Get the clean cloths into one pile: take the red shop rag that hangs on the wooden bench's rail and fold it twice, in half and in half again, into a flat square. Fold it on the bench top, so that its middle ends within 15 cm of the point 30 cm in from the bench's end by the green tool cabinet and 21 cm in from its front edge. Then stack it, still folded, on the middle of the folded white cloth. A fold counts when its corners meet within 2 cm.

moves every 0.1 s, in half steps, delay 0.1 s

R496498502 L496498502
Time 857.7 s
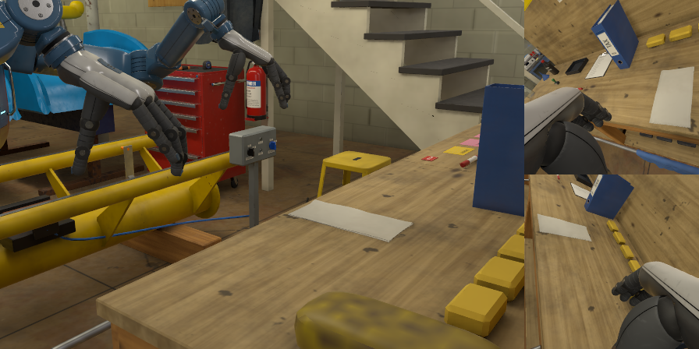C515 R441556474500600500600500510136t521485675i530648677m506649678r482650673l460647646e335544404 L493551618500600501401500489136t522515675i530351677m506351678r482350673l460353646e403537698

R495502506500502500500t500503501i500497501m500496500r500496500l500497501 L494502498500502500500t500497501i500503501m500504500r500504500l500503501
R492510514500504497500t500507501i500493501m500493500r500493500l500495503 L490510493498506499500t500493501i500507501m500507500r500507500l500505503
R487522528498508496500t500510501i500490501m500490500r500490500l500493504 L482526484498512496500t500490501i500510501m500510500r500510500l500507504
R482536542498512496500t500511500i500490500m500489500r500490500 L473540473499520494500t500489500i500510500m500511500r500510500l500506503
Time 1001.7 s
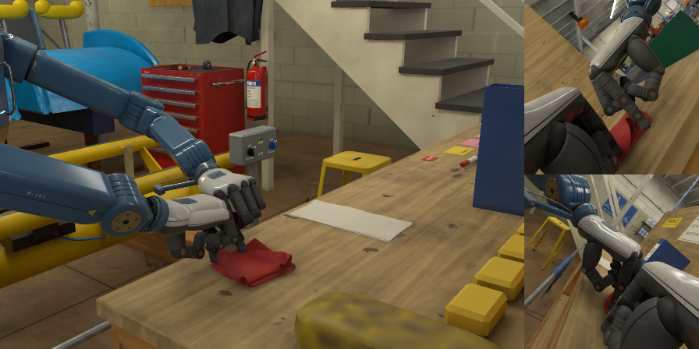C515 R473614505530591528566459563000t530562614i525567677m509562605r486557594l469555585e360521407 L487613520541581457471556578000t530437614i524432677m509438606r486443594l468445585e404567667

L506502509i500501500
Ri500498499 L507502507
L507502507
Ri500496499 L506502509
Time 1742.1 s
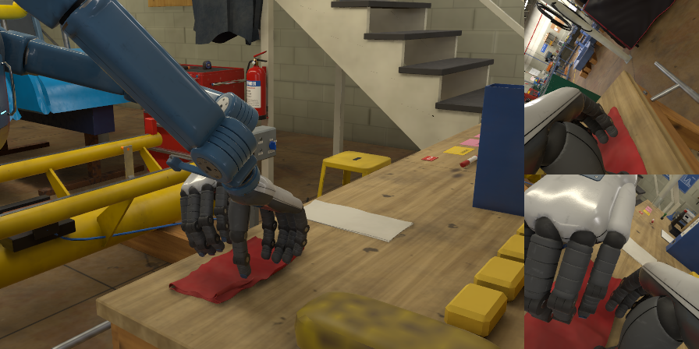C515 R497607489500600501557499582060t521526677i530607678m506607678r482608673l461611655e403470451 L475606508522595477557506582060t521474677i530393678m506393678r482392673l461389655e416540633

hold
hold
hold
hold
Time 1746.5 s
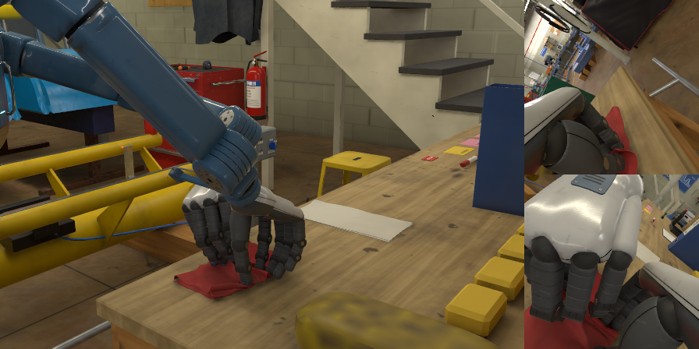C515 R497612490501600501557499582032t522526676i530577678m506581677r482571672l461577655e405474451 L476612505522595476558507581001t521448678i530426679m506425678r482427673l461422655e415545625

Ri500495500m500496500 Lt501491497i500507498m500501499l500504500
Ri500495499m500496500 Lt503478492i499515495m500505497
Rm500496500 Lt504467486i498522492m501509495
R494510501m500496500 Lt505464485i498523491
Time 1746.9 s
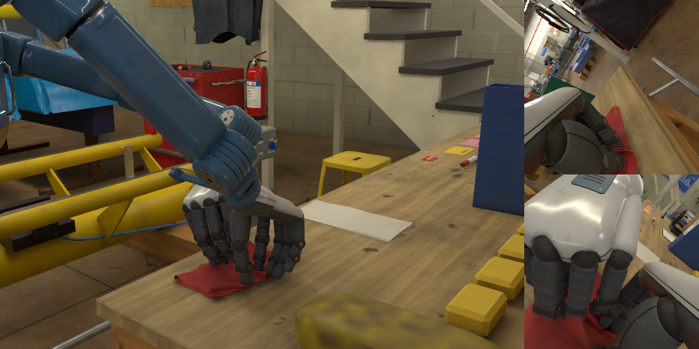C515 R497612491501600501557499582027t522526676i530572678m506576677r482570672l461573655e405474451 L476612505522595476558507581000t520445677i530426679m506427678r482430673l461427655e415545626

R494510501m500496501
Rm500497501
Rt500516499i499498499m500501500
Rt501529496i499491497m500498498 Li495520492
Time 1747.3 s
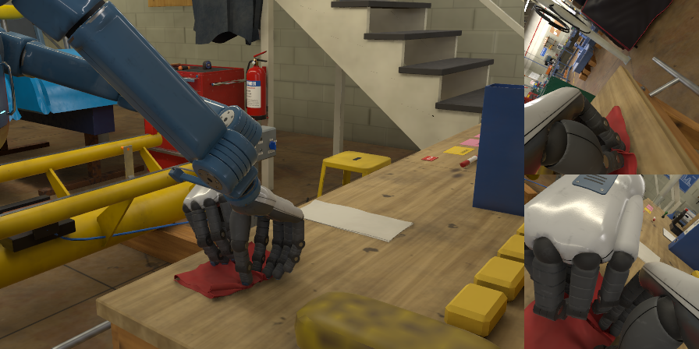C515 R497612490501600500557499582022t522526676i530570677m506570677r482570672l461573655e405474452 L476612505522595476558507581000t521445677i533428679m506427678r482430673l461427655e415545625

R496510499t502540491i498485494m500495497
Rt503534490i498485494m500492497
Rt502528491m500492498
Rt502528491
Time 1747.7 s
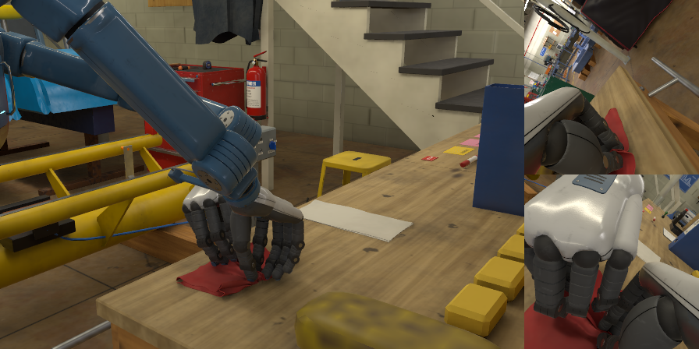C515 R497612490501600501557499582001t522546675i529567677m506568676r482570672l461573655e405474451 L476612506522595476559507581000t519444677i529427679m506427678r482430673l461427655e415545626

Rt503529490m501494497
hold
Rt503529490 L499506504
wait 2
Ri501484493
hold
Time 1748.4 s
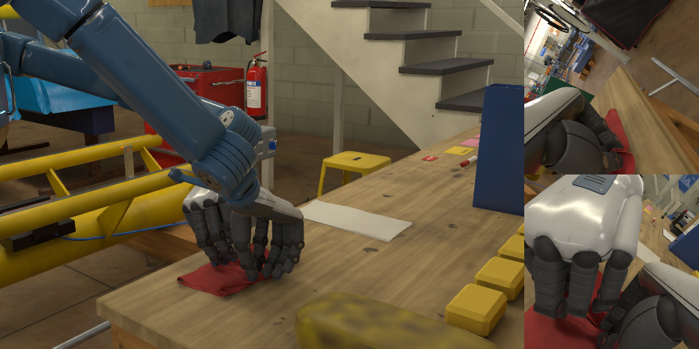C515 R497612490501600501557499582000t522547675i527568677m506566676r482570672l461573655e405475451 L476612506522595476559507581000t519444677i529427679m506427678r482430673l461427655e415545626

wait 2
Ri496485493
hold
R494506501
Ri497484493
R496504502
hold
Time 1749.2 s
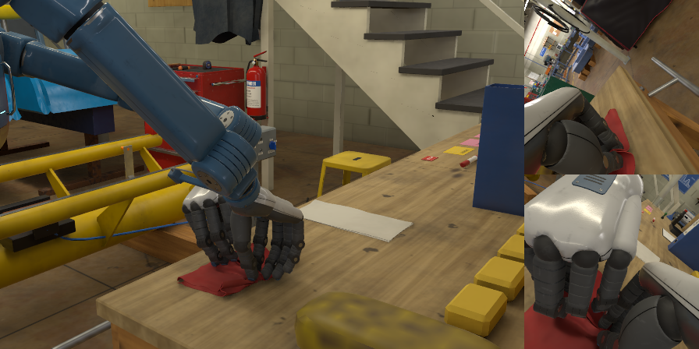C515 R497612490501600501557498582000t523548675i530569678m506566676r482570672l461573655e405475451 L476612506522595476559507581000t519444677i529427679m506427678r482430673l461427655e415545626

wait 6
R497500500 L499500504t506465486
R497496500t501526491i498484493 L498496503t506466486i499521492
R497488500t501525492m500495498 L498486503t506467487i499520492
R499478502t501524492i497485494 L496476502t506468487m500508496
R498468503 L494466501t505474491i501517494m500507497e504478491
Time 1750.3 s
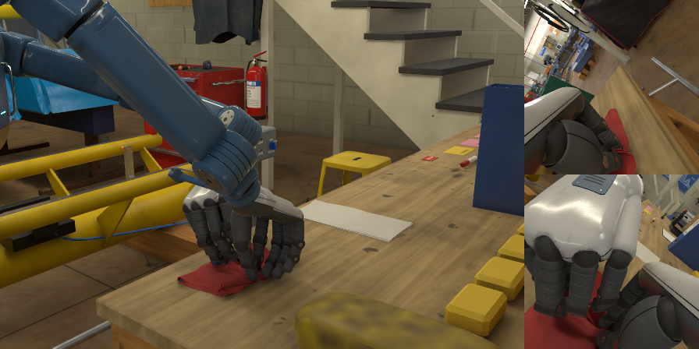C515 R497612490501600501557499582000t523548675i532569678m506567676r482570672l461573655e404474451 L476611506522595477558506581000t518444677i528426679m506427678r482430673l461427655e415544626

R498462503 L494462501t504482494i501513495m500505498
R499456502e498488503 L498456503t504483494
R500454500e494490498 L496454502t503484495i499511496m500504498
R497462500e496494499 L497460500
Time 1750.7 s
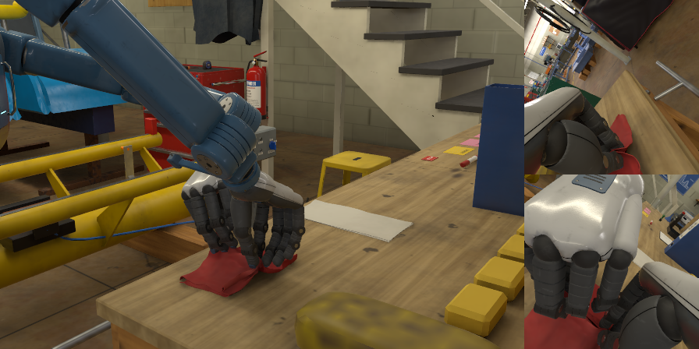C515 R497604490501600501557498582000t522549675i529570678m506566677r482570672l461573655e402469451 L476604506522595477558506581000t519445677i530428678m506427678r482430673l461427655e416539628

R497472500 L498472503
R497486500 L498486503
hold
R499498502
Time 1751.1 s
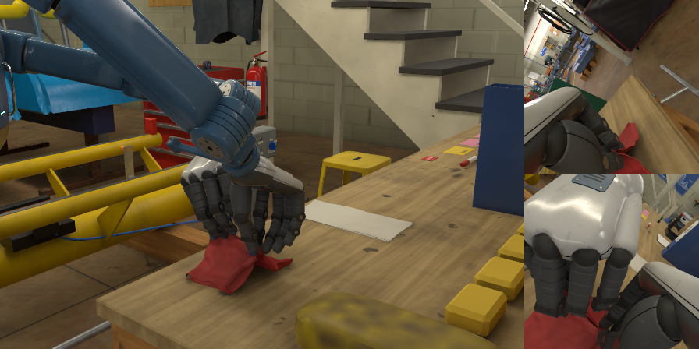C515 R497598490501600501557498582000t522549675i529570678m506566677r482570672l461573655e400466450 L476598506522595477558506581000t519446677i530428678m505428678r482430673l461427655e417536628

hold
hold
hold
hold
R496486499 L493488500
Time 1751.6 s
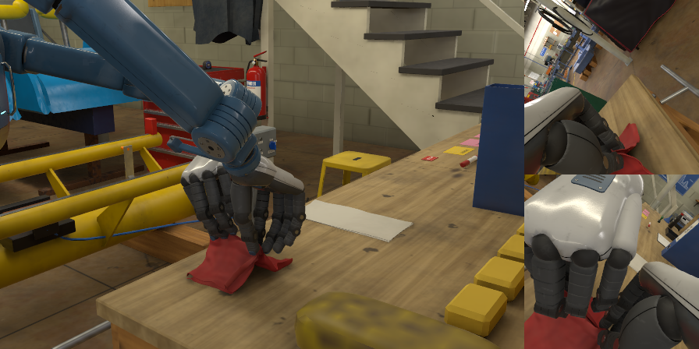C515 R497598490501600501557498582000t522549675i529570678m506566677r482570672l461573655e400466450 L476598505522595477558506581000t519446677i530428678m505428678r482430673l461427655e417536628

R491474496 L491474496
R483456490e484488488 L484454491
R477442484e470484476 L476440485
R470438476 L469438478
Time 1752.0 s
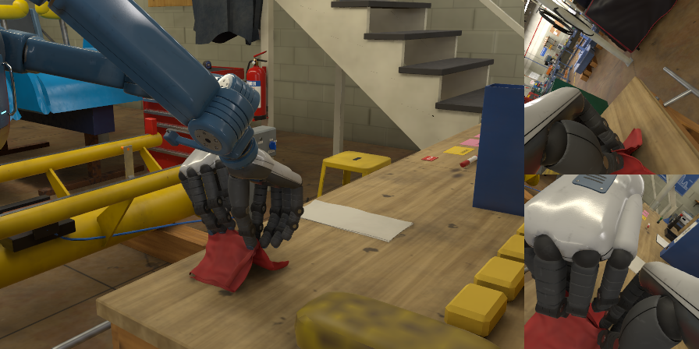C515 R495594489501600501557498582000t522549675i529570678m506566677r482570672l461573655e397462448 L475593504522595477558506581000t519446677i530428678m505428678r482430673l461427655e417534629

R463446469500502500500 L462446470500502500500
R456460461500504500500 L459460465500504500500
R456474461499504502500 L457476467500506500500
R474492479499504502500 L476494482500506500500
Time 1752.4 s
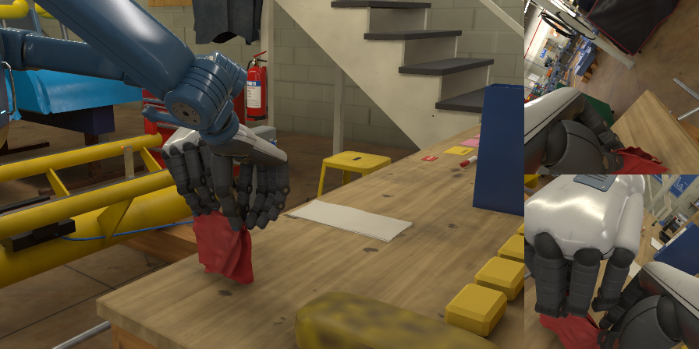C515 R488583482502600502559497581000t522549675i529570678m505566677r482570672l461573655e386455442 L467582497522595477559506580000t519446677i530428678m505428678r482430673l461427655e418528626

R498508503 L498506506
R522522528 L524520532t504480494i499511496m501504498e499512502
R539530545 L539530548t503482494i499510496e499518509
R544534552499500502500 L546538553e498524503
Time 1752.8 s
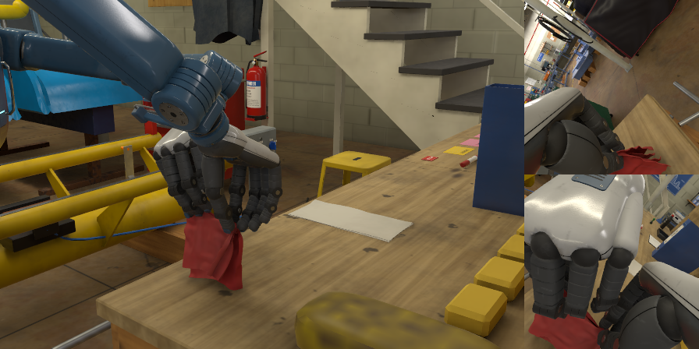C515 R487584481502600502560498580000t522549675i529570678m505566677r482570672l461573655e386456442 L466583497522595476562506579000t519446677i530428678m505428678r482430673l461427655e418529626

R542536548 L543540550t503483495i498509497e496528499
R537538544 L539540545e495524496
R534540542 L536540543e495522494
R535540540 L534542542e494522491
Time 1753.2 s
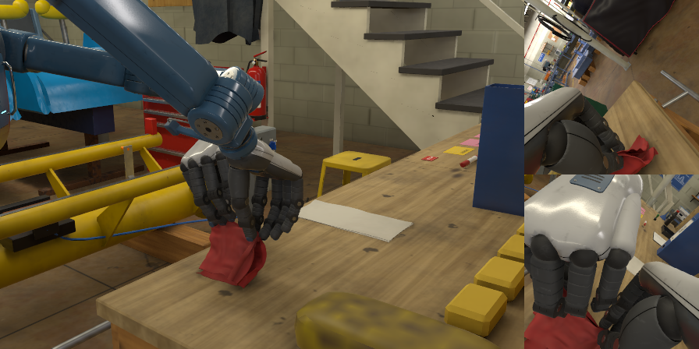C515 R497593492500600501560499580000t522549675i529570678m505566677r482570672l461573655e398462450 L477592508521595475562507578000t519445677i530428679m506427678r482430673l461427655e417534629

R537540541 L536542543e493524485
R535542540 L534542542e493520483
R532540538 L531538539
R527534534 L527532534
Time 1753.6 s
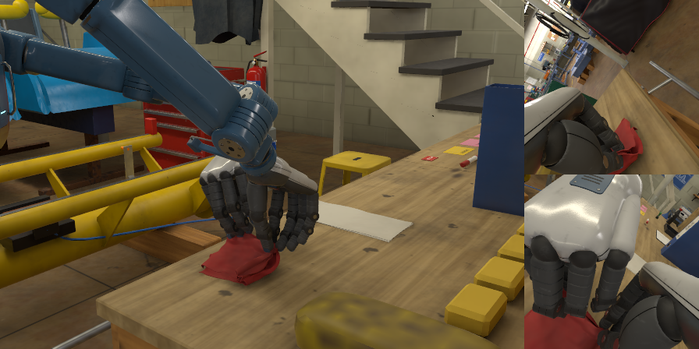C515 R505603500500600501560499580000t522549675i529570678m505566677r482570672l461573655e407471457 L485602517521595475562507578000t519445677i530427679m506427678r482430673l461427655e417539630

R523524526 L522526528
R516514519 L515516521
R508506513 L507508515
L501502508
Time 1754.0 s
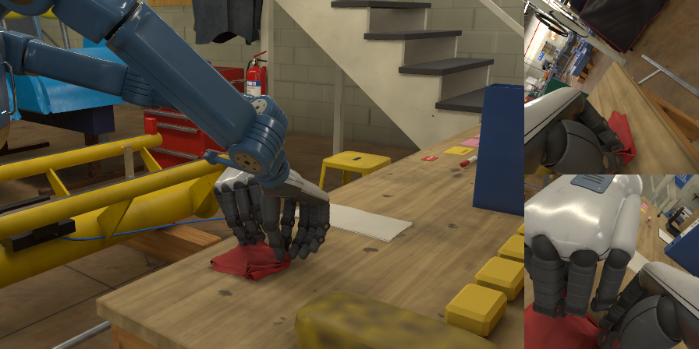C515 R511609507500600501560499580000t522549675i529570678m505566677r482570672l461573655e413477462 L490609523521595475562507578000t519445677i530427679m506427678r482430673l461427655e416541628

R499496502
hold
hold
R499494502 L496490502
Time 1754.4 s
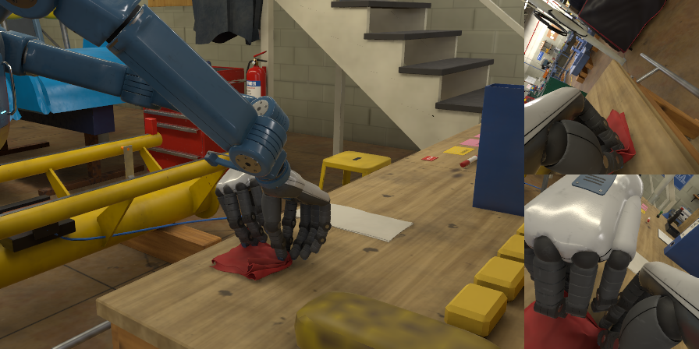C515 R511610507501600501560498580000t522549675i529570678m505566677r482570672l461573655e413478462 L491609523521595476562506578000t519445677i530427679m506427678r482430673l461427655e416541628

R499488502 L496486502
R497478500 L495478504
R497472500e497500498 L495474504
R496472502e498504496 L498472503m500504498
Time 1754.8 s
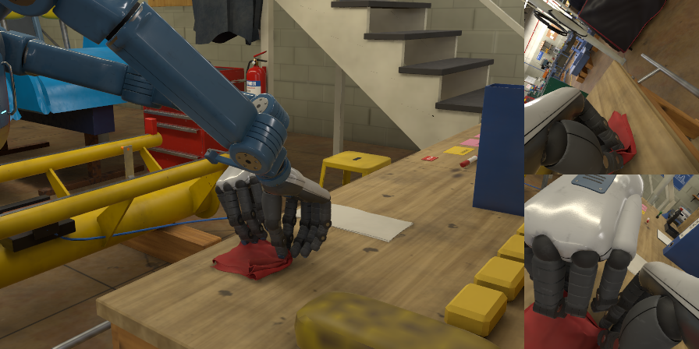C515 R511608507501600501560498580000t522549675i529570678m505566677r482570672l461573655e413476462 L491607523521595476562506578000t519445677i530427679m506427678r482430673l461427655e416540629

R497474500e500502500 L496474502
R500472503e504500505 L498472503
R501472506 L498472506
R500474507 L498472506
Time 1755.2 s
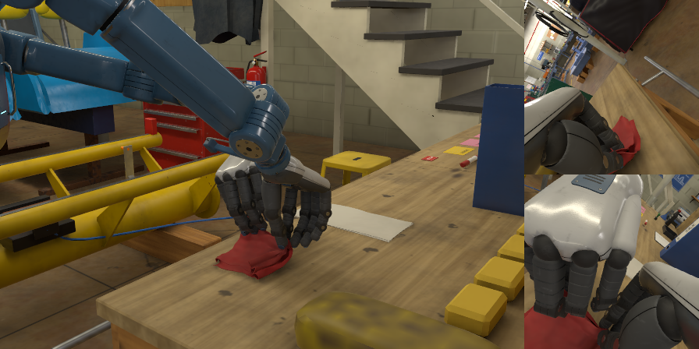C515 R511602507501600501560498580000t522549675i529570678m505566677r482570672l461573655e411474460 L491602523521595476562506579000t519445677i530427679m506427678r482430673l461427655e417538630

R501474506e504502505 L500472507
R501476506e503506502 L501476508
R504480505e506510505 L501482508
R507488510e512514511 L505488511
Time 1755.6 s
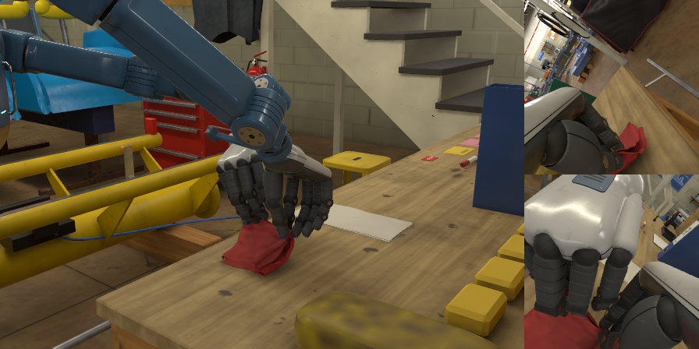C515 R512597508501600501560498580000t522549675i529570678m505566677r482570672l461573655e410471460 L492597525521595476562506579000t519445677i530427679m506427678r482430673l461427655e417535631

R509494514e515518513 L508492513
R509498514e515520513 L507496515
R508496513e515520511 L505498514
R506494509e513520507 L505496511
